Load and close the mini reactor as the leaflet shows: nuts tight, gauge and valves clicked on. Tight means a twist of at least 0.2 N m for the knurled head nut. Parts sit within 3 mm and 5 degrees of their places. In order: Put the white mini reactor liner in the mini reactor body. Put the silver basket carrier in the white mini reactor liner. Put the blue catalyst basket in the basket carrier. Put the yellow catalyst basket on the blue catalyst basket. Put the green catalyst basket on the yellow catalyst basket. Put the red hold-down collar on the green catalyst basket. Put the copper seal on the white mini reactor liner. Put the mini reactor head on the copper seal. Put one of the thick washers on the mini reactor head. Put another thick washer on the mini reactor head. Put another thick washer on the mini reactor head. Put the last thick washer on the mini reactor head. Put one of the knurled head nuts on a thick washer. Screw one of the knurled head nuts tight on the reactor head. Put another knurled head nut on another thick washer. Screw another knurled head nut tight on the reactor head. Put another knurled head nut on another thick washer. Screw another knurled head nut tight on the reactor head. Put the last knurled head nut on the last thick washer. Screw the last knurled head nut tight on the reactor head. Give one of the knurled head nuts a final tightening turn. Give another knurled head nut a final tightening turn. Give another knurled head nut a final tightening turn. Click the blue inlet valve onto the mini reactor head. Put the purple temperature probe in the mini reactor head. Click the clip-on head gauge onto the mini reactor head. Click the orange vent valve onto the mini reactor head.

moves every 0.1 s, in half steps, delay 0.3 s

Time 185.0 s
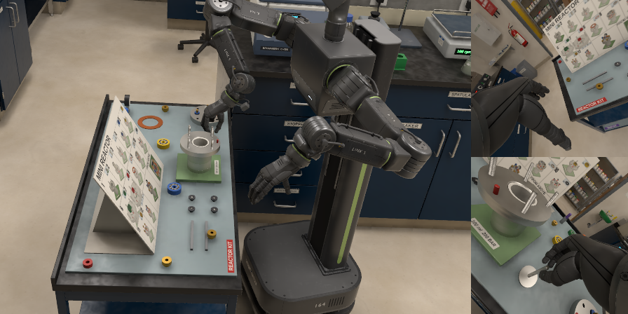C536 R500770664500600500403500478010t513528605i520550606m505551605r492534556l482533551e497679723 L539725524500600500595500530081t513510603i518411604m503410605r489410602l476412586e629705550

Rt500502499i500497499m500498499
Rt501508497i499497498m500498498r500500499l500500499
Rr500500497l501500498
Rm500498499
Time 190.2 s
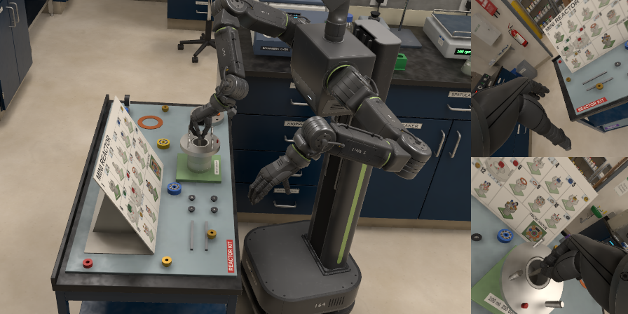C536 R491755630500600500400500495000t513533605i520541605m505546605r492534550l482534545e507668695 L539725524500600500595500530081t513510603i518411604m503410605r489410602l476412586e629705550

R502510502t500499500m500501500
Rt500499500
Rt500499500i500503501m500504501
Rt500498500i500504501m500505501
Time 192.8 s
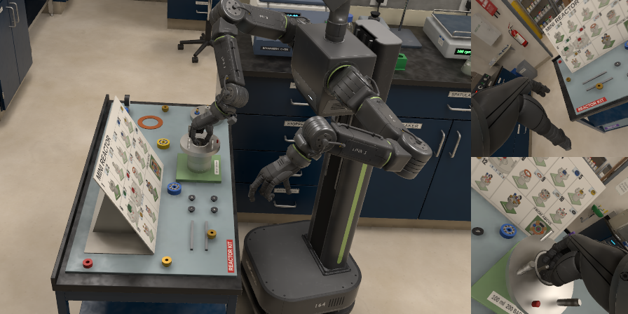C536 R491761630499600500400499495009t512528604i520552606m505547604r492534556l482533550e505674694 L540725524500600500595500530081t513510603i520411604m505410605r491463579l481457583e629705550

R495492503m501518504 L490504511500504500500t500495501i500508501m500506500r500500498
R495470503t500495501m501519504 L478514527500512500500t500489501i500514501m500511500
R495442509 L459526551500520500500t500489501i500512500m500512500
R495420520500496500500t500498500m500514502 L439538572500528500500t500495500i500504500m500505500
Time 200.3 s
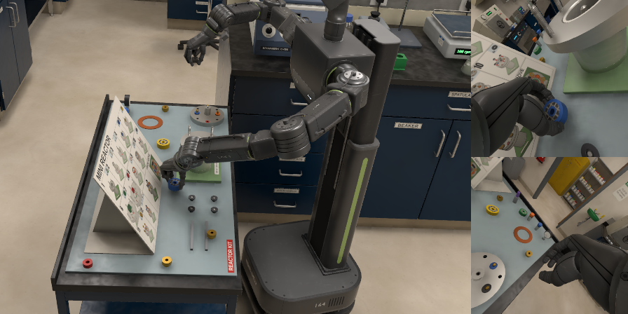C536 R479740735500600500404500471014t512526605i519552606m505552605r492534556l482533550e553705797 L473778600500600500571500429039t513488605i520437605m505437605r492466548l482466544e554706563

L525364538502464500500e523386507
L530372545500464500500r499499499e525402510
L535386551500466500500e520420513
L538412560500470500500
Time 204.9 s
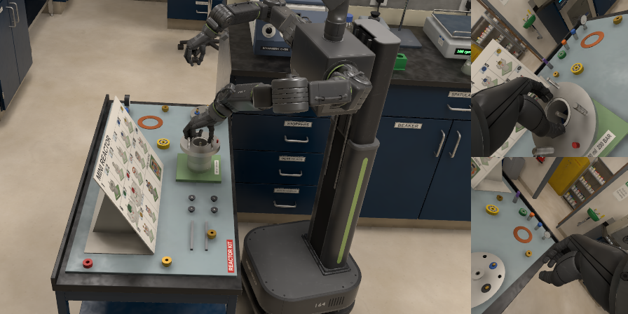C536 R479740735500600500404500471014t512526605i519552606m505552605r492534556l482533550e553705797 L490757630500600500599500487052t513492605i520428605m505428605r492466554l482467549e550678570

R473538403t500483500i500517500m500517500 L519418468500492500500t500498500
R468546382500504500500 L530414444500488500500e568448465
R466552370e361442424 L544420417500486500500
R465556364498504500500t500497499e360452404 L557434397500484500500e611492427
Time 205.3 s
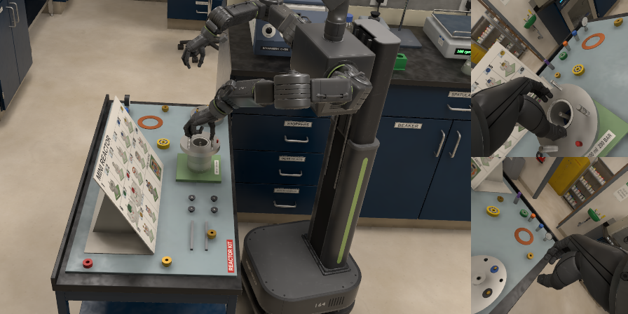C536 R478742731500600500404500471033t512517605i520562606m505562605r492534556l482533550e549702796 L491753630500600500599500488056t513496605i520428605m505427605r492466555l482467550e551675570

R465558362 L567450382500484500500e627522417
R465558362498504502500 L570464375500484498500e635554416
R465558364 L573476369500484498500
R464560366500504502500 L573486369500484498500
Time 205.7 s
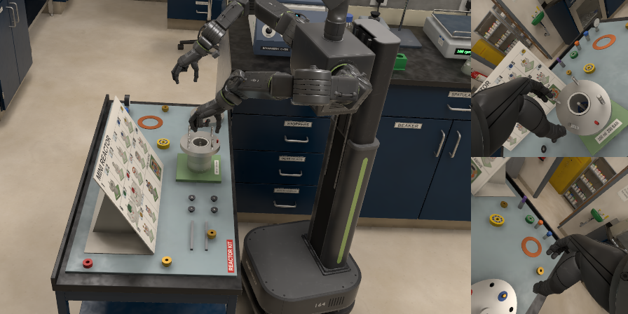C536 R472750712501600501404501473056t512505605i520574606m506574605r492534556l482533550e528692785 L496740619500600500600500495055t513495605i520428605m505427605r492466555l482467550e564668562

R462562365 L573492369500484500500
R464564370498504502500e427532360 L573498369498484500500
R465564372498504502500e441534360 L575502367498484498500
R469562387498504502500 L575506369498484498500
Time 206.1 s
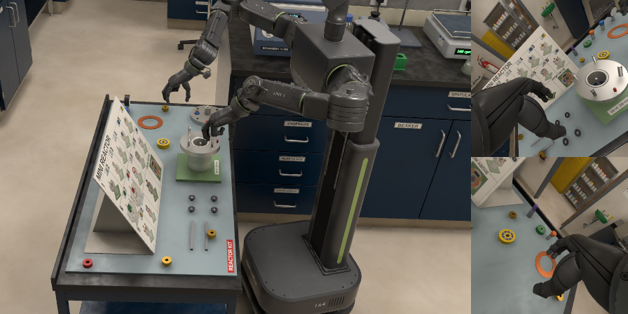C536 R465759690501600501403501475057t512504604i520574606m506574605r492534556l482533550e509690765 L507735599500600501600500504055t513495605i520428605m505427605r492466555l482467550e587677550

R476556410 L575510369498484498500
R484544439 L573512369500482498500
R490526468 L573512369498482500500
L572514373498484500500
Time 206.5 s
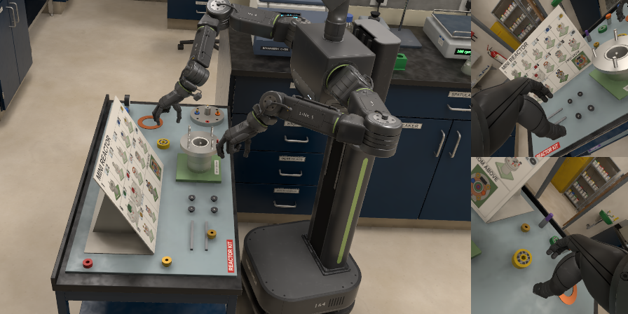C536 R460770670501600500403501477057t512504604i520574606m506574605r492534556l482533550e498695744 L518735578500600500599500512055t513495605i520428605m505427605r492466555l482467550e609690546

L572516373498484498500
L565518384498484498500
L554516403498486498500
L540512431
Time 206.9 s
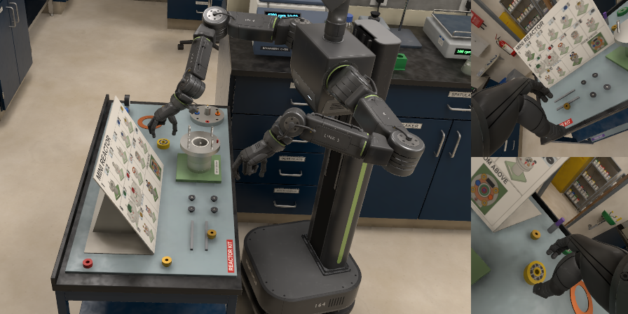C536 R457776662500600500403500477057t512504604i520574606m506574605r492534556l482533550e496699735 L529737557499600501598501521055t513495605i520428605m505427605r492466555l482467550e626703549

hold
hold
hold
hold
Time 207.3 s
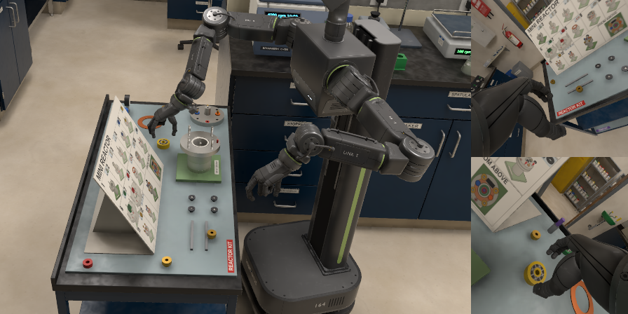C536 R457776662500600500403500477057t512504604i520574606m506574605r492534556l482533550e496699735 L538739540500600501596500528055t513495605i520428605m505427605r492466555l482467550e634709552

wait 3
R501500506 L501498504
L501498506
hold
hold
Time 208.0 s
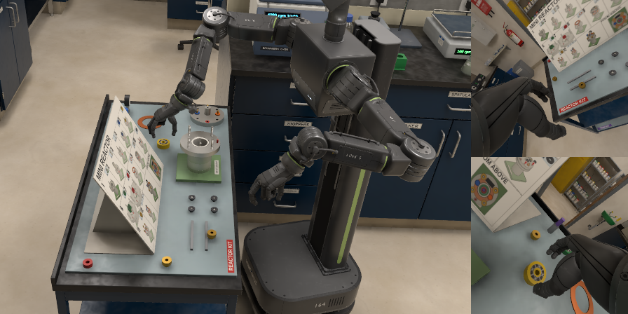C536 R457776662500600500403500478057t512504604i520574606m506574605r492534556l482533550e496699735 L540740538500600500596500529055t513495605i520428605m505427605r492466555l482467550e635710553

hold
hold
R500510500
R500522500
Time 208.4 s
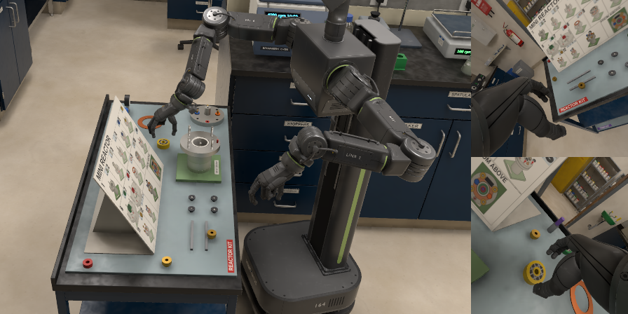C536 R457776663500600500403500478057t512504604i520574606m506574605r492534556l482533550e496699735 L539740538500600500596500529055t513495605i520428605m505427605r492466555l482467550e635710553

R500532500
R500536502500502500500
R502536502
R502530502
R502520500
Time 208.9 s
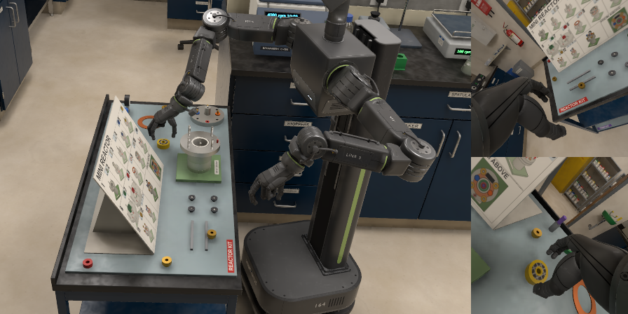C536 R457779662500600500403500478057t512504604i520574606m506574605r492534556l482533550e496701735 L539740538500600500596500529055t513495605i520428605m505427605r492466555l482467550e635710553

hold
hold
Rt500504500i500498500m500497500
Rt500506500i500496500m500495500
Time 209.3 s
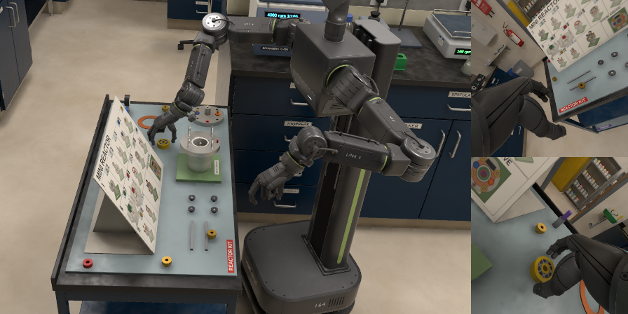C536 R457784662500600500402500478057t512504604i520574606m506574605r492534556l482533550e496704733 L539740538500600500596500529055t513495605i520428605m505427605r492466555l482467550e635710553

Rt500506500m500495500
Rt500505500i500496500m500495500
Rt500505500i500496500m500495500
Ri500496500m500495500
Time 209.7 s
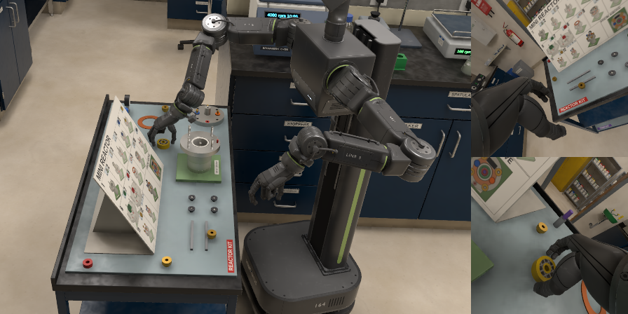C536 R457784662500600500402500478052t512507604i520572606m505571605r492534556l482533550e496705733 L539740538500600500596500529055t513495605i520428605m505427605r492466555l482467550e635710553

Rt501500500i500495500m500495500
Rt500499500i500495500m500500499
Ri500494500m500501500
Rt500503500i500499500m500498500
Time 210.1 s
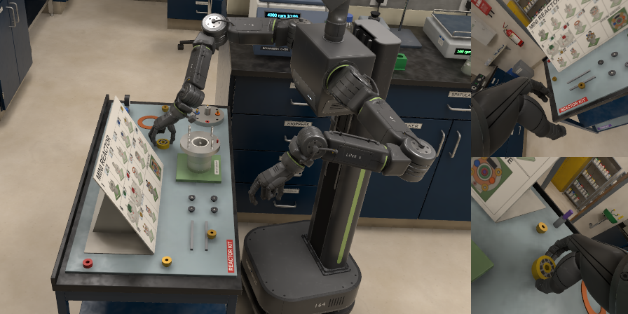C536 R457784662500600500402500478042t512512604i519567606m505566605r492534556l482533550e496705733 L539740538500600500596500529055t513495605i520428605m505427605r492466555l482467550e635710553

Rt501509499i500498499m500495499r500500498l500500499
Rt501512499i500497499m500494499l500500498
Rt501509499m500496499r500500497
Rl501500498
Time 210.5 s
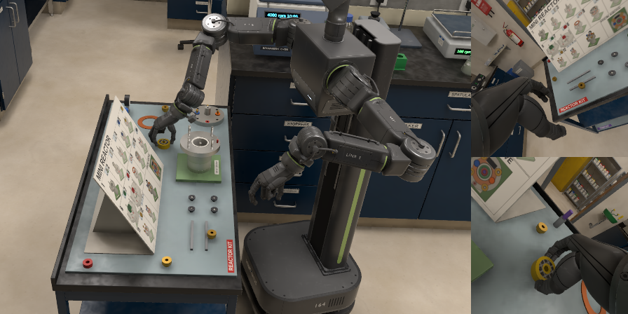C536 R457784662500600500402500478042t512510604i520563606m505565605r492534556l482533550e496705733 L539740538500600500596500529055t513495605i520428605m505427605r492466555l482467550e635710553

Ri499495499m500495499r500500498l501500498
Rt500509499r500500498
Rr500500498l500500498
Rr500500498l500500498
Rr500500498
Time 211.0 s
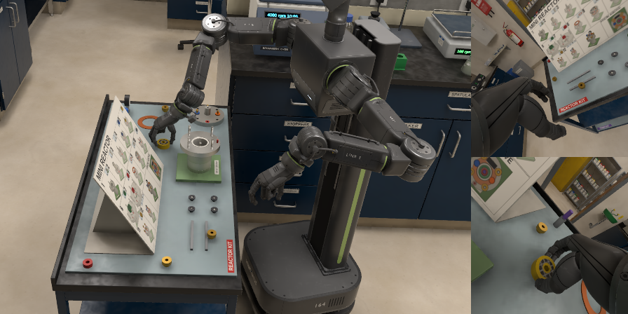C536 R457784662500600500402500478039t513512604i520564605m506564605r492534552l483533547e496705733 L539740538500600500596500529055t513495605i520428605m505427605r492466555l482467550e635710553

Rt501510499r500500498l500501498
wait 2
R506476499r499501499l500501499e498482498
R513452492e498468500
R525422479e496452497
R537402469e499446496
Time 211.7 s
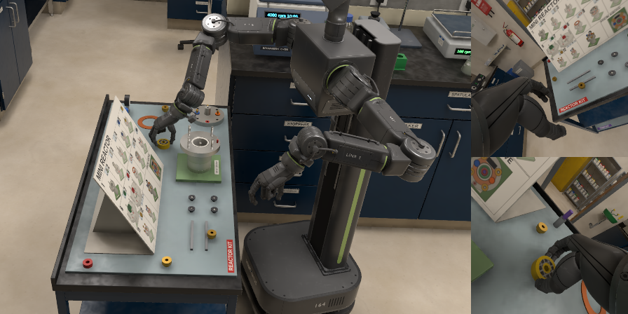C536 R457784662500600500402500478039t513512604i520564605m506564605r492534549l482534544e496705733 L539740538500600500596500529055t513495605i520428605m505427605r492466555l482467550e635710553

R546386460t500510499r500501499e500438488 Le496502499
R551380457e501436482
R555380453e503434478
R558380450e507420467
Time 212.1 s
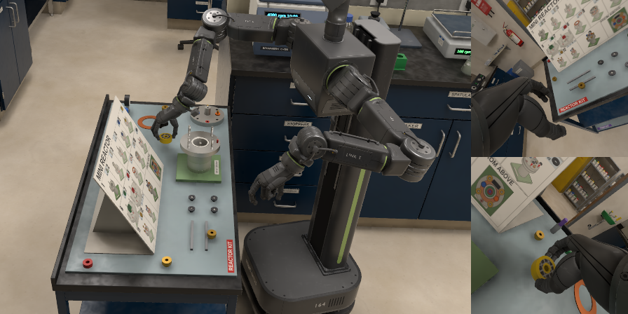C536 R460775659500600500402500478039t513512604i520564605m506564605r491535548l482535543e496699733 L539740538500600500596500529055t513495605i520428605m505427605r492466555l482467550e635710553

R562386444e513400447
R565392440e521392438
R569412441e528396429
R569434441e530414430
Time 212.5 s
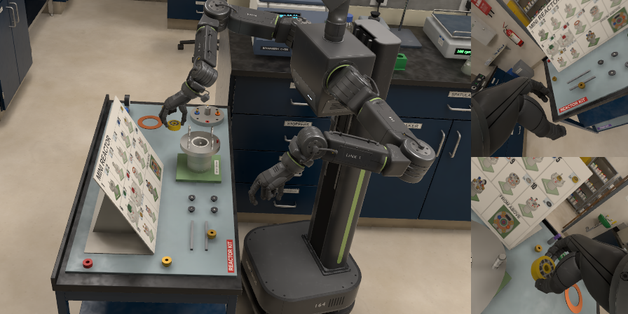C536 R468756652500600500402500478039t513512604i520564605m506564605r491536547l482535543e496688730 L539740538500600500596500529055t513495605i520428605m505427605r492466555l482467550e635711553

R564468444e526440427
R560502448e518472428
R553540453e508506430
R546566460e501530434
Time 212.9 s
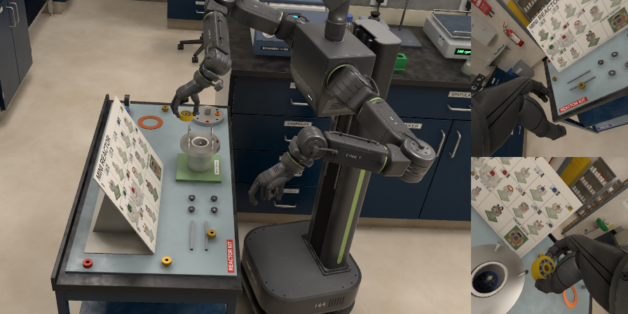C536 R478741642500600500402500478039t513512604i520564605m506564605r491536547l482535543e500671720 L540740538500600500596500529055t513495605i520428605m505427605r492466555l482467550e635710553

R537574469e496542445
R527566478e496538457
R518544488
hold
